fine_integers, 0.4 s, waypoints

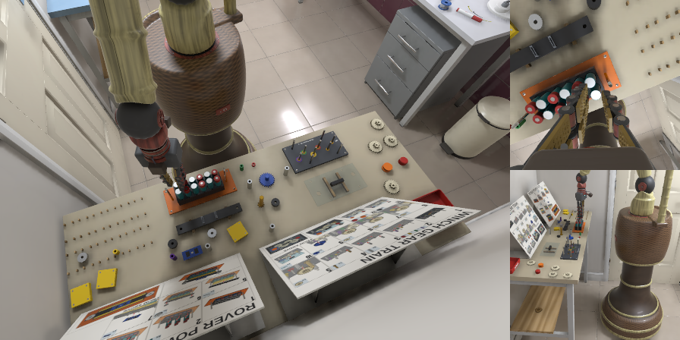R 418 -283 91, 0 0 -100, -57 -82 0, 23. Base. Camera 812 -298 774, -38 29 -88, 57 82 2
41778,-28343,9124,29964,-9322,-41,2253,0,0,0

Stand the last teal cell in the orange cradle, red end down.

42298,-29808,12133,29621,-10363,37,5554,2,5,0
